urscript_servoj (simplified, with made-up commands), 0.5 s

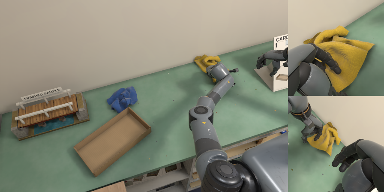R joints -4 73 14 130 68 -74 24, 501 -360 183, 0 0 -100, 99 17 0, 52, tips 17 12 123, 27 81 124, 6 81 125, -16 81 121. L joints 75 -3 -77 43 45 -45 68, 677 -218 19, -1 -21 -98, -98 21 -4, 22, tips 17 -19 123, 26 -73 125, 6 -44 75, -13 -40 67. Torso joints 655. Camera -50 464 1027, 60 -19 -77, -38 -92 -7
right: servoj([-0.0711, 1.2753, 0.2441, 2.2608, 1.1787, -1.2966, 0.4229])
right: rq_move(116)
right: set_thumb([0.017, 0.012, 0.123])
right: set_index([0.027, 0.081, 0.124])
right: set_middle([0.006, 0.081, 0.125])
right: set_ring([-0.016, 0.081, 0.121])
left: servoj([1.3113, -0.0503, -1.3514, 0.7584, 0.7928, -0.7892, 1.1888])
left: rq_move(196)
left: set_thumb([0.017, -0.019, 0.123])
left: set_index([0.026, -0.073, 0.125])
left: set_middle([0.006, -0.044, 0.075])
left: set_ring([-0.013, -0.040, 0.067])
set_torso([0.655])

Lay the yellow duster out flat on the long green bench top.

right: servoj([-0.0678, 1.2762, 0.2396, 2.2565, 1.1792, -1.2948, 0.4215])
left: servoj([1.3117, -0.0767, -1.3565, 0.7122, 0.8037, -0.7701, 1.1743])
left: rq_move(195)
left: set_middle([0.006, -0.044, 0.076])
